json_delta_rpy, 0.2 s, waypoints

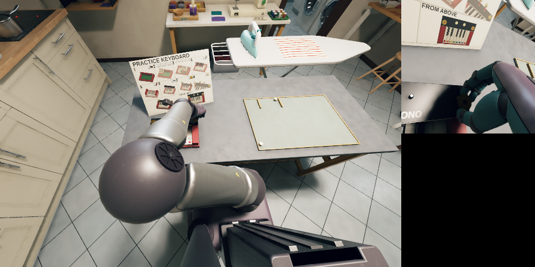R 435 148 79, -2 1 -100, 86 -50 -2, 18, tips 15 28 124, 23 63 125, 6 60 124, -10 43 56, -22 42 51. Base. Head -4 60. Camera 6 149 666, 50 -4 -87, -8 -100 0

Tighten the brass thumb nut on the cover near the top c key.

{"arm": {"position": {"x": 0.1, "y": 3.1, "z": -1.3}, "rotation": {"roll": -1.0, "pitch": -0.2, "yaw": -27.5}, "grip": 0.03, "thumb": {"thumb_x": 6.1, "thumb_y": 15.3, "thumb_z": -4.1}, "index": {"index_x": -1.4, "index_y": -6.8, "index_z": -2.0}, "middle": {"middle_x": 0.0, "middle_y": -4.0, "middle_z": -1.0}, "ring": {"ring_x": -0.1, "ring_y": 0.3, "ring_z": -0.4}, "little": {"little_x": 0.6, "little_y": -0.5, "little_z": 0.5}}, "base": {"forward": 0.1, "left": -0.1, "turn_left": 0.0}}
